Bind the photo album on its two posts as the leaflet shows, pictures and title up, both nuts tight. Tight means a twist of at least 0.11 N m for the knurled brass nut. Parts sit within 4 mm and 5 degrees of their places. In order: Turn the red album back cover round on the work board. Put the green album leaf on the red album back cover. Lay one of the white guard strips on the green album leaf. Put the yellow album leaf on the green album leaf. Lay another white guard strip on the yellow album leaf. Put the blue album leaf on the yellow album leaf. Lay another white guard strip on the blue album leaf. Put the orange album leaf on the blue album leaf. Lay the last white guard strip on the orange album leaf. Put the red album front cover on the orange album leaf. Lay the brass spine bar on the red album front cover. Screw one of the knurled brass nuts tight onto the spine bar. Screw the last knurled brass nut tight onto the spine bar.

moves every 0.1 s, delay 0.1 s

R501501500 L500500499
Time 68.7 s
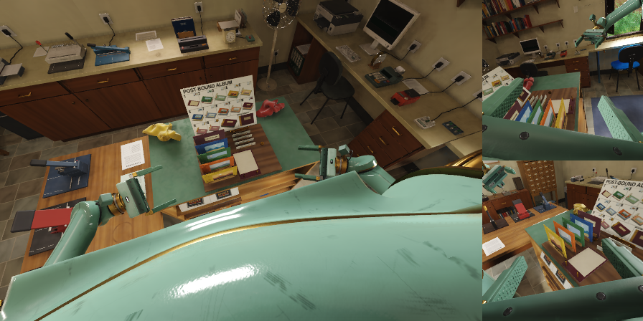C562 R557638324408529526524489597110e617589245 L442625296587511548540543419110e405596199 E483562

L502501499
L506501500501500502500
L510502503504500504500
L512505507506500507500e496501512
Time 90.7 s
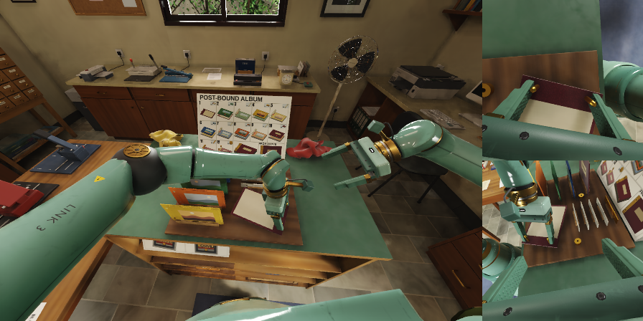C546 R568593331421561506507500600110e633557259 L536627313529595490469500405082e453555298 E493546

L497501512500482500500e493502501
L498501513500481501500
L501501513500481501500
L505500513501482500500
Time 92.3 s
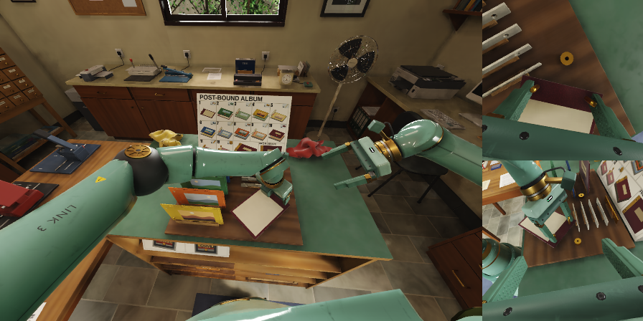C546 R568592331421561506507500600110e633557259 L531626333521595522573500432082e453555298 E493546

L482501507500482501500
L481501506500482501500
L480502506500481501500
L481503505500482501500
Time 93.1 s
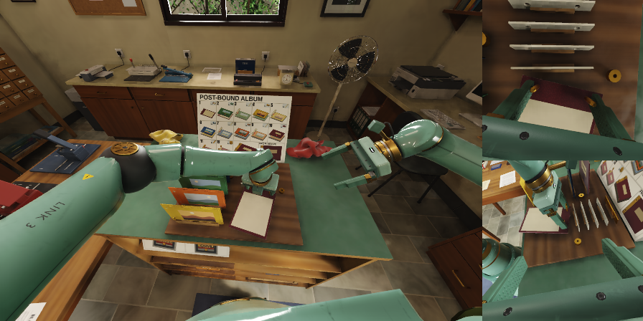C546 R568592331421561506507500600110e633557259 L519627338509595530595500470082e448555299 E493546

L486505502500485500500
L485509502499485500500
L489511501499489500500
L494512500500494500500
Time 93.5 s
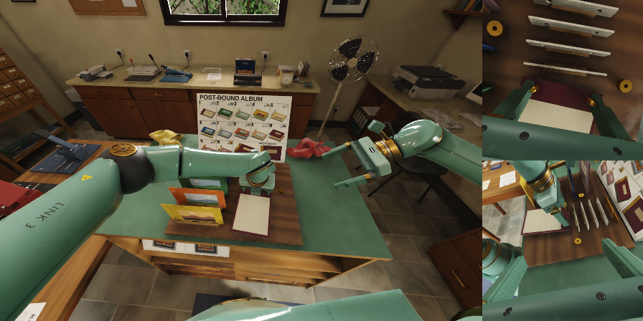C546 R568592331421561506507500600110e633557259 L514630339504595530599500488082e447557298 E493546

L498512500
L500509500500499500500
L500506499
hold
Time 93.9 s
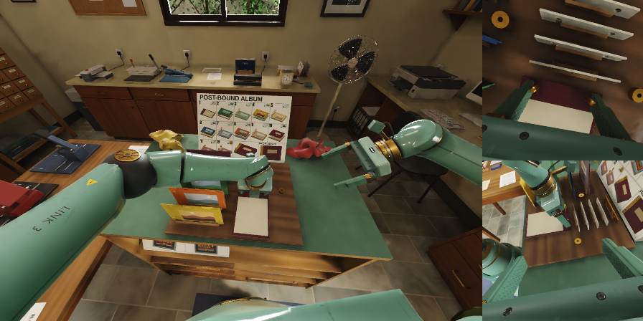C546 R568592331421561506507500600110e633557259 L513633339502595532600501492082e447558298 E493546

hold
R500501500500500500460 L500505499499500499516
R500501500500500500460
R500500500500500500460
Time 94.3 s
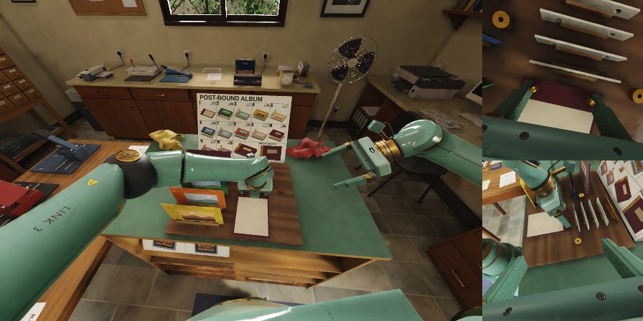C546 R568592331421561506507500600090e633557259 L513634339502595532600500492098e447559298 E493546

R500500500500500500460
R500501500500500500467
hold
L500499499
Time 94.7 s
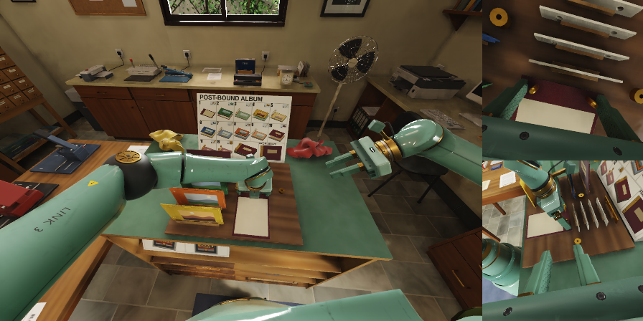C546 R568592331421561506507500600033e633557259 L513634339503595531600500492098e447559298 E493546

L500494497
L500486496500501500500
L500478494500503500500
L500472495501506499500
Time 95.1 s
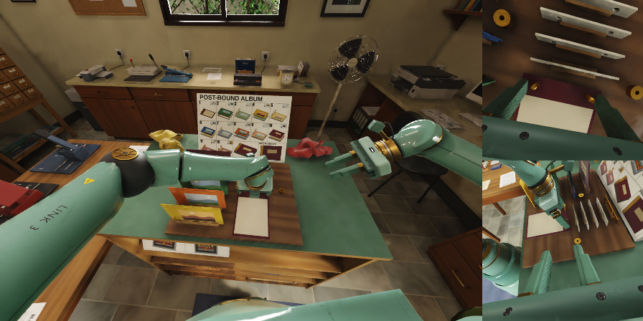C546 R568592331421561506507500600033e633557259 L513630337503595531600500491098e445555299 E493546

L501468499502511498500
R497501499 L502467502502515497500
R494501500 L503467503502517496500
R484503501 L502467504502517496500
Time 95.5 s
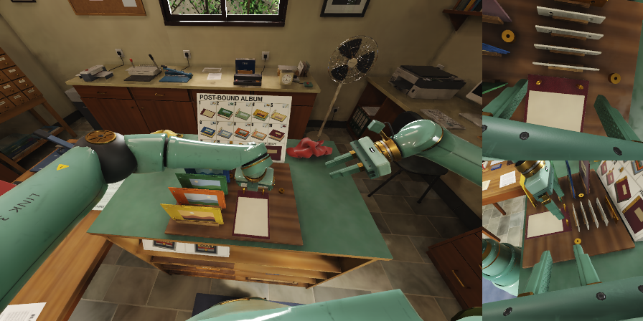C546 R567592331421561505507500600033e633557259 L514615337512594533596497473098e438546300 E493546

R470505502 L501468504502518496500
R459506503 L497471503503518496500
R453507504 L491476502503518496500
R451508504 L484483501503518496500
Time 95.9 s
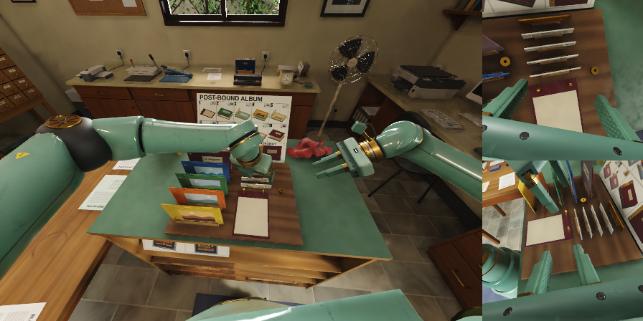C546 R554594332421561505507500600033e627566266 L513602338526591531585494448098e429540300 E493546

R450508504 L478489499503518496500
R450508504500501500500 L475492498503518497500
R450507503 L474493498502517497500
R451507504 L474493498502517496500
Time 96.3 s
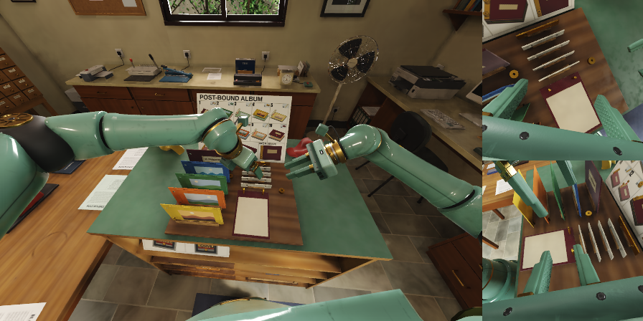C546 R532598334421561505507501600033e617576276 L504596338538589527568493427098e414540296 E493546

R451508504 L474493497502518496500
R451509504 L474492498503518496500
R453509504 L474493498503518496500
R457509503 L474493497503518496500
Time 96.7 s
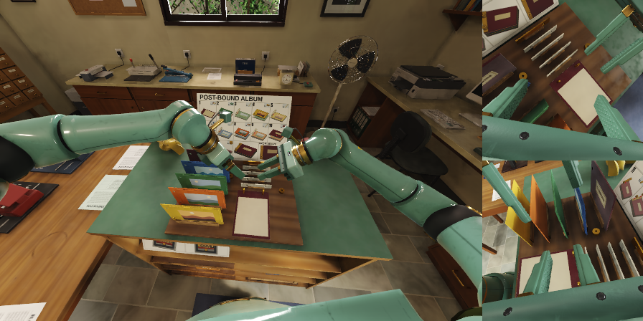C546 R510601336421561505507501600033e603583285 L493593337549585518545493411098e401541290 E493546

R463509503 L474492497503518497500
R472508502 L474493497502518497500
R481507501 L474493497502518496500
R490505500 L474493497503518496500
